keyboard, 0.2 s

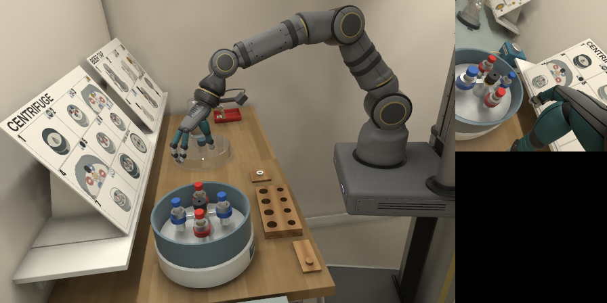R -108 363 690, -3 100 -2, -79 -4 -62, 79, tips 13 -7 104, 20 83 106, 5 86 106. Base. Camera 563, -4 47 88, 100 9 0

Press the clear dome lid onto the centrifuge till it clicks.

> a2 w25 e4 x3 thumb 0 2 0 middle 0 -2 -1
